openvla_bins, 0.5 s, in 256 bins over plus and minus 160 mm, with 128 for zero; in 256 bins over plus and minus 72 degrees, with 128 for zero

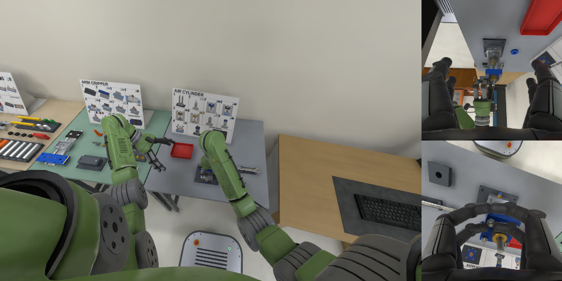R 3 151 748, 0 58 81, -98 14 -11, 0, tips 18 -7 130, 18 5 130, -18 10 131, -18 -14 131. L -217 71 745, 64 53 56, 15 -80 58, 126, tips 18 74 147, 18 -74 147, -18 -74 147, -18 74 147. Base. Camera 847, 0 -59 -81

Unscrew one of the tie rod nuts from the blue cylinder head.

137 123 132 128 81 63 0 128 131 126 128 125 126 128 125 125 128 132 126 128 128 128 128 128 128 255 128 128 128 128 128 128 128 128 128 128 128 128 128 128 128
